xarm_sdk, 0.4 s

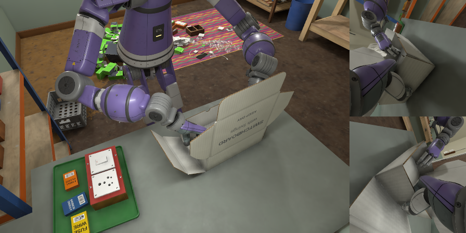R 502 -130 32, 52 -14 -84, 12 99 -9, 0, tips 18 38 124, 28 49 125, 6 49 123, -10 43 56. L 497 111 32, 48 -3 -88, 5 100 0, 10, tips 15 -37 122, 22 -63 125, 4 -62 126, -12 -62 121. Base. Camera 820 -409 677, -58 35 -74, 54 84 -3
right.set_servo_cartesian([501.9, -130.3, 32.0, -174.1, 32.0, 176.4])
right.set_gripper_position(0)
right.move_thumb(17.8, 37.6, 124.0)
right.move_index(27.5, 49.1, 125.4)
right.move_middle(5.6, 49.3, 123.2)
right.move_ring(-10.2, 43.2, 56.1)
left.set_servo_cartesian([497.2, 110.6, 31.6, -180.0, 28.8, 176.9])
left.set_gripper_position(89)
left.move_thumb(14.9, -37.4, 122.2)
left.move_index(21.6, -62.6, 125.2)
left.move_middle(4.1, -62.2, 125.9)
left.move_ring(-11.9, -61.8, 120.7)
base.move(0.0, 0.0, 0.0)

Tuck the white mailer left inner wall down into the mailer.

right.set_servo_cartesian([501.3, -129.9, 30.2, -174.0, 31.9, 176.5])
right.move_thumb(18.8, 74.5, 104.1)
right.move_index(21.0, 38.7, 121.0)
right.move_middle(4.7, 34.6, 114.6)
right.move_ring(-10.1, 42.6, 55.7)
left.set_servo_cartesian([497.3, 110.3, 13.7, -179.8, 29.0, 177.1])
left.set_gripper_position(0)
left.move_thumb(18.9, -52.0, 117.3)
left.move_index(20.4, -53.5, 122.2)
left.move_middle(4.1, -52.3, 121.7)
left.move_ring(-12.0, -59.3, 120.7)
